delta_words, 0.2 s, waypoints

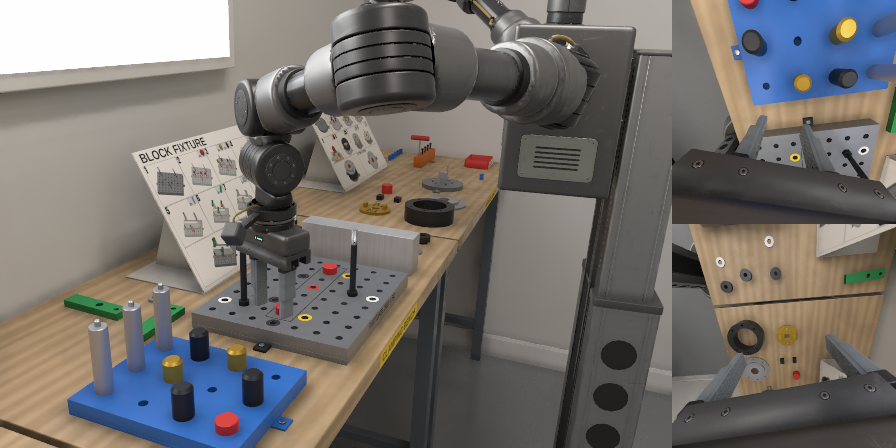R 92 202 1579, 0 100 0, -97 0 24, 110. L -83 397 818, 0 100 0, -72 0 69, 47. Base. Camera 514, 1 32 95, 100 -3 0

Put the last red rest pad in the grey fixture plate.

R right 0 L left 16 up 1 near 60 cw 5 B500500500
